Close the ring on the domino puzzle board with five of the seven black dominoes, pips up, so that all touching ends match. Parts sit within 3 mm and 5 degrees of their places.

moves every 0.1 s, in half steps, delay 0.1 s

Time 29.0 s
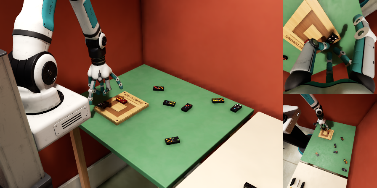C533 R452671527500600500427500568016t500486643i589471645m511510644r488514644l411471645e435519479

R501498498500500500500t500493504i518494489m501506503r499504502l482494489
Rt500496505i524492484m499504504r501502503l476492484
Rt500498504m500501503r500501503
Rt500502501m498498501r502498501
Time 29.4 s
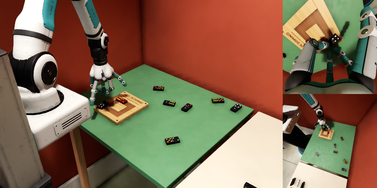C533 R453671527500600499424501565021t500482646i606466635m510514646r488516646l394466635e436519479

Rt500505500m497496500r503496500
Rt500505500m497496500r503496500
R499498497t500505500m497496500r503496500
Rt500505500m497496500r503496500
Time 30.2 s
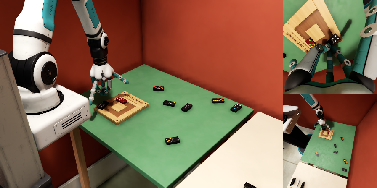C533 R453671527500600500424501566002t500493647i613464629m506507650r493508648l387464629e436519479

Rt500474508m514522507r487519506
Rt500443506m535550504r471542506
Rt500431499m543560495r458559497
Rt500447494m536550491r466548494
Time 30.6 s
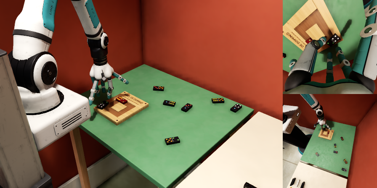C533 R453671527500600500424501566066t500457656i613464629m523531658r476532655l387464629e436519479

Rt500469493
Rt500485495m510513493r490514494
Rt500492497m504506496
Rt500497498m502502498r498502498
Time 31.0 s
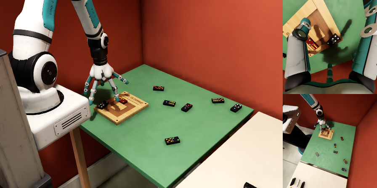C533 R453671527500600500424501566158t500413648i613464629m551571648r448571648l387464629e436519479

R499500497t500511499m499499499r502498499
R498502499500498500500t500516500m496495500r504494500
R496504498500496500500t500513500m494492500r506492500
R494504500502494501500t500507500m494491500r506491500
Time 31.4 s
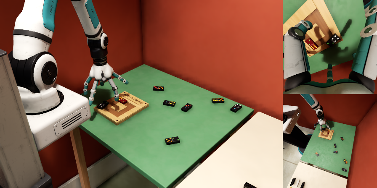C533 R452671527500600499424501565148t500424647i613464629m550568647r450568647l387464629e436520480

R490506498502492501500t500504500m494491500r506491500
R491508496500492500500m494491500r506491500
R493512497500492500500t500503500m493491500r507491500
R494514500500492500500t500504500m493491500r507491500
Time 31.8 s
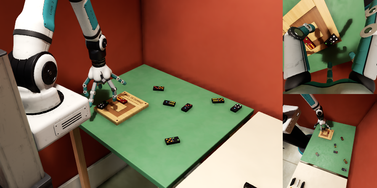C533 R450673527500600500420500560126t500429647i613464629m542557647r458558647l387464629e436520481

R494514500500492500500t500506500m493491500r507491500
R494514500502490501500t500507500m493491500r507490500
R494516498502490501500t500507500m493491500r507490500
R497516497500492500500t500508500m493491500r507490500
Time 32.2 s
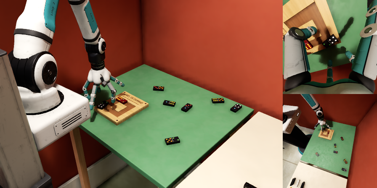C533 R449677527500600500416500555104t500436647i613464629m534547647r466547647l387464629e436522484

R498516499500492500500t500508500m493490500r507491500
R496518498500492500500t500508499m493490496r507490496
R497514497500494500500t500508499m493490492r507490492
R499510497t500509500m493491489r507491490
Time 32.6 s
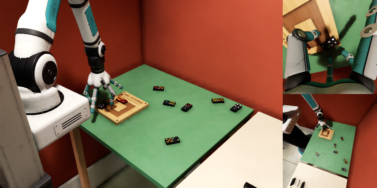C533 R448681527500600500413500549079t500445647i613464629m526536645r474535645l387464629e436525487

R501504498502498501500t500511499m494491489r506492489
R501500498t500511495m497495494r503496494
Rt500512491m498496496r502497496
Rt500511489m498497499r502497499
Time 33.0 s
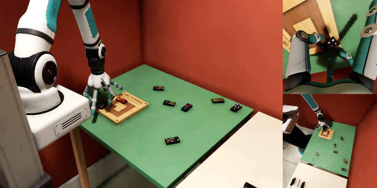C533 R448682527500600500412500548055t500458644i613464629m519526634r481526634l387464629e437526488

Rt500510491m498497499r502497499
Rt500506497m499499499r501499499
Rt500501500i496501504m498498498r502497498l504501504
Rt500502499i494502505m497496497r503496497l506502505
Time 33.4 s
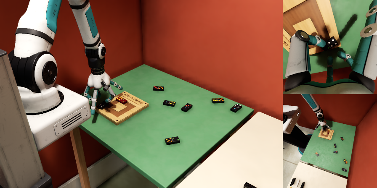C533 R448682527500600500412500548043t500469634i613464629m517523632r483524632l387464629e437526488

Rt500499498i500500499m500500501r500500501l500500499
Rt500503498r499501501
R501502498t500500499i504499497m500500501r500500501l496499497
R500508500500498500500t500499500i503499498m500501501r499501501l497499498
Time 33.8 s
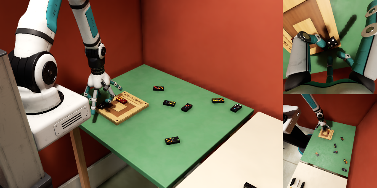C533 R448682527500600500412500548041t500470633i611464630m517523633r484523632l389464630e437526488

R502510501500496500500t500501500m500500499
R501510503500496500500m501501500
R502508501501496498500
R502508501501496498500
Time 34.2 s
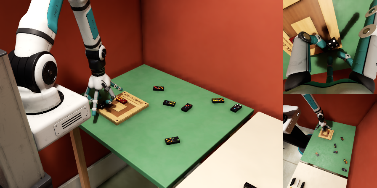C533 R448685528500600500411500546041t500471633i613463629m517523632r483523633l387463629e437528490

R503508499
R502508501
R501508498
R502508496
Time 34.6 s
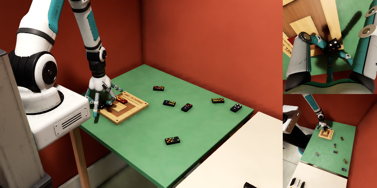C533 R449687529500600500411500545041t500472633i613463629m517523632r483523633l387463629e438529491

R502508496
R499508497
R499508497
R499508497
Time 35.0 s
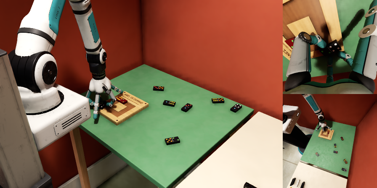C533 R449689528500600500411500545041t500472633i613463629m517523632r483523633l387464629e438531493

R502504496
R502502496
R502502496
R499502497
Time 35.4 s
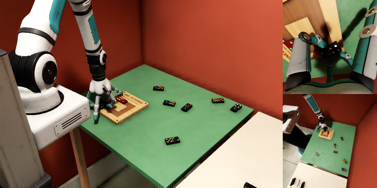C533 R449690528500600500411500545041t500472633i613463629m517523632r483523633l387464629e439532494

R499502497
R499504497
R501498498m500500501
Rr500501501
hold
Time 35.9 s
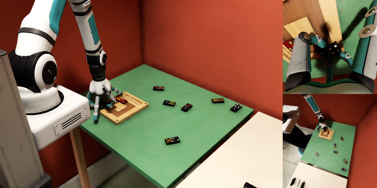C533 R449691528500600500411500545041t500472633i613463629m517523632r483523633l387464629e439532494

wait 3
R499498497t500503500m498498500r502498500
Rt500505500m497496500r503496500
Rt500505500m497496500r503496500
Rt500505500m497496500r503496500
Rt500504500m497496500r503496500
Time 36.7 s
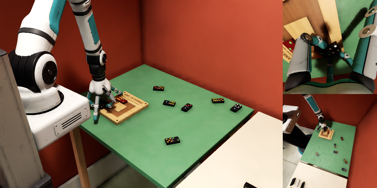C533 R449690528500600500411500545034t500476633i613463629m515520633r485520633l387464629e438532494

Rt500499500m499500500r503496500
R502500496t500501499m499499499r501499499
Rt500503497i497501502m498498498r501498498l503501502
Rt500505497i494502505l506502505
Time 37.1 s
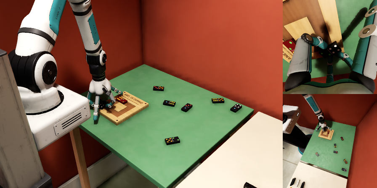C533 R449690528500600500411500545029t500476633i613464629m513519633r488518633l387464629e438532494

Ri494502505m499497498l506502505
Ri494502505r501497498l506502505
Ri494502505l506502505
Ri494502505m499497499l506502505
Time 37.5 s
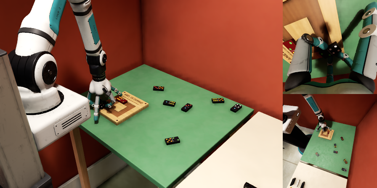C533 R449691528500600500411500545029t500478632i606466635m513518632r487518632l393465634e439532494

Ri494502504l506502505
Ri494502504l506502505
hold
R499500497i495501503l504501503
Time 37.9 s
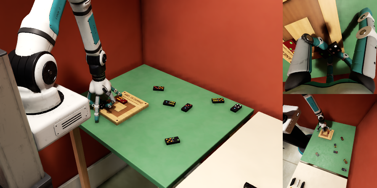C533 R449690528501600501411500545028t500478632i599468640m513518633r487518632l394466636e438532494

R499498497
R500494496
R502490496
R501486498
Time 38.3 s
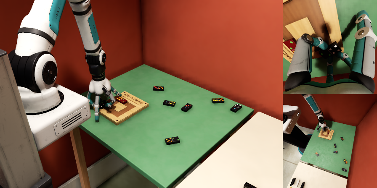C533 R449690528501600501411500545028t500478632i595469642m513518633r487518632l398467638e438532493

R500482500499500502500
R500480500
R500480500
R501482498
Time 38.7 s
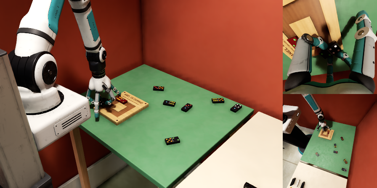C533 R449686528500600500411500545028t500478632i595469642m513518633r487518632l400468640e438529491

R502484496
hold
hold
hold
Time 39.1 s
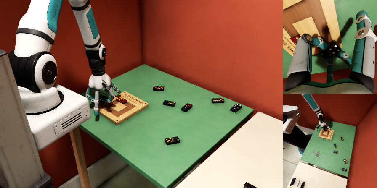C533 R449684528500600500411500545028t500478632i595469642m513518633r487518632l400468640e437527489

R504498500500496500500i499501500m500496498r500496498
R508496497500490500500
R515494495500484500500
R523492496500478500500
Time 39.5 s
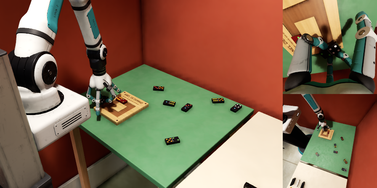C533 R450684528500600500408500540028t500478632i594470643m513518632r487518632l400468640e438527489

R531490498500472500500
R536490497500466500500
R540492497500464500500
R545496497500464500500
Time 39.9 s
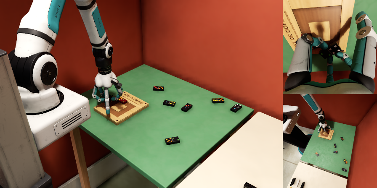C533 R457682528500600500402500518028t500478632i594470643m513518632r487518632l400468640e441527488

R543498496500464500500
R540500497501466498500
R540500497501466498500
R538502496500464500500
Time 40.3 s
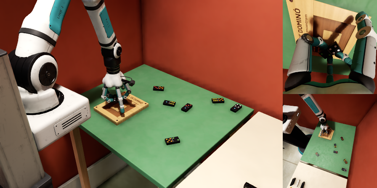C533 R466682528500600500400500491028t500478632i594470643m513518632r487518632l400468640e446528487

R536504496500464500500
R534506497500464500500
R528506496500464500500
R523506496501466498500
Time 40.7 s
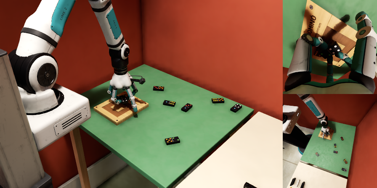C533 R474684527499600500407499464028t500478632i594470643m513518632r487518632l400468640e451530486

R520506499503466499500
R516506498502464501500
R512506496500464500500
R510504496500468500500
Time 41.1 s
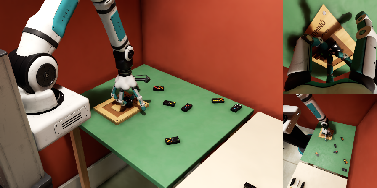C533 R478685527500600500420500440028t500478632i594470643m513518632r487518632l400468640e454532487

R505504498500476500500
R501504498500486500500
R501502498
R501500498
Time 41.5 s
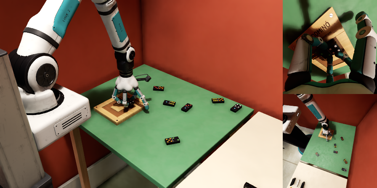C533 R479687527500600500430500429028t500478632i594470643m513518632r487518632l400468640e455533487

R501500498
hold
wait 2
R502500496
R502502496500498500500
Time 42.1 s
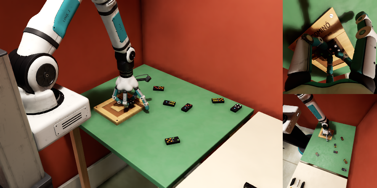C533 R479687527500600500430500429028t500478632i594470643m513518632r487518632l400468640e455533488

R502504496
R503504497t500503499i499500501
R503506497
R502508496
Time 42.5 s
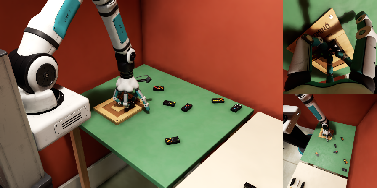C533 R480688527500600500430500428028t500477633i594470643m513518632r487518632l400468640e455534488

R499506497
R499506497
R499506497
R501506498
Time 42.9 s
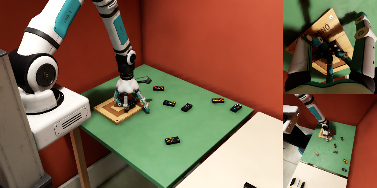C533 R480690527499600500430500428029t500477633i593470643m513518632r487518632l399467639e456535489

R498506499
R501498498500500500500
R502498496498500499500m500496498r499497499
hold
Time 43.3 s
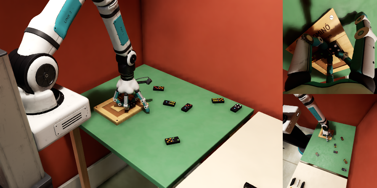C533 R480690527499600502430500428029t500477633i593470643m513518632r487518632l399467639e457535488

R499498497
hold
hold
Ri501499499
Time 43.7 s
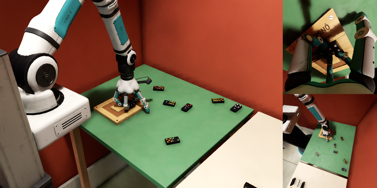C533 R480690527499600501430500428029t500477633i593470643m513518632r487517632l399467639e456535489

Rm500497499l496499497
Ri503499498
Ri504499498l498500499
Ri504499498l499500499
R499500497498500499500i504499498l499500499
Rl497499498
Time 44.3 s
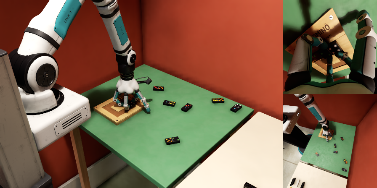C533 R480690527499600501430500428029t500477633i597468641m513518632r487517632l397466637e456535489

R501498498l497498497
hold
Ri501500499l497499498
Rl499500500
hold
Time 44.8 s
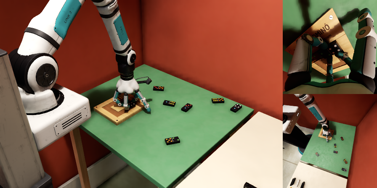C533 R480690527499600500430499428029t500477633i599468640m513518632r487517632l393465634e456536489

Ri502499499l499500499
Ri502499498
Rl499500499
R498500499
hold
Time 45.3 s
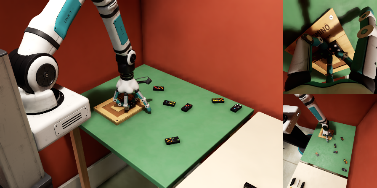C533 R480690527499600500430499428029t500477633i601467638m513518632r487517632l394465635e456536489

R501500498
R501500498i504499497l498500499
R501502498
hold
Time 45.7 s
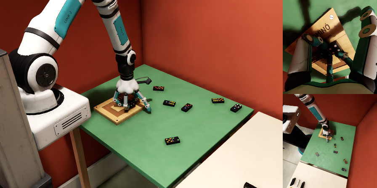C533 R480690527499600500430499428029t500477633i602467637m513518632r487517632l395466636e456536489

R501500498i504499497l498499498
R501498498l497499497
Ri503499497l497498497
Ri503499497l500499500
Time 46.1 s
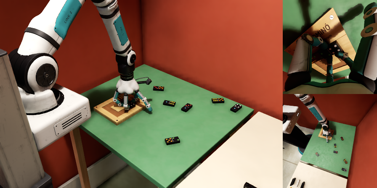C533 R480690527499600500430499428029t500477633i607466634m513518632r487517632l392465633e456536489

Ri503499497l501500501
Ri503499497l501501501
Rl499500499
hold
R499498497i501499499l499500500
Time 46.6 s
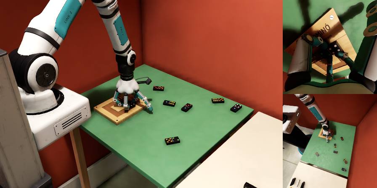C533 R480690527499600500430499428029t500477633i609465631m513518632r487517632l391464633e456536489

hold
hold
R499500497
hold
hold
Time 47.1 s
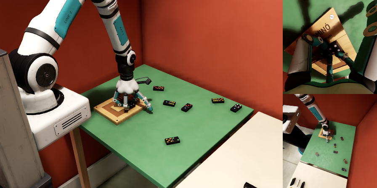C533 R479690527499600500430500428029t500477633i609464631m513518632r487517632l392465633e456536489

R500500496
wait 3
Rt500502499m500498499r500499499
Rt500500501i500501500m500499500r500499500l499500500
Rt500499500i500501500m500501500r500501500
Ri500499500m501501500r499501500
Rt500498500i500499500m501501500l500500501
